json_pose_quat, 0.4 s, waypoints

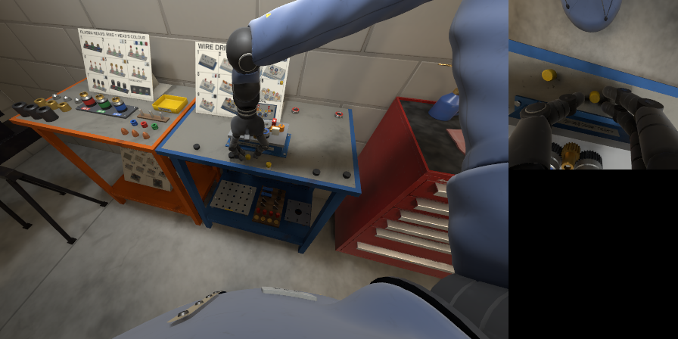R 628 -23 24, -1 0 -100, 13 99 0, 29, tips 0 -27 176, 15 26 178, -15 25 178. Base. Camera 133 -9 535, 63 -4 -77, -7 -100 0
{"arm": {"position": [0.628, -0.023, 0.024], "rotation": [0.003, -0.064, -0.998, 0.001], "gripper": 0.029, "thumb": [0.000, -0.027, 0.176], "index": [0.015, 0.026, 0.178], "middle": [-0.015, 0.025, 0.178]}, "base": [0.000, 0.000, 0.000]}

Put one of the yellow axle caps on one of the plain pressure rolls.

{"arm": {"position": [0.628, -0.023, 0.021], "rotation": [0.001, -0.064, -0.998, 0.000], "gripper": 0.024, "thumb": [0.000, -0.023, 0.176], "index": [0.015, 0.020, 0.178], "middle": [-0.015, 0.020, 0.178]}}
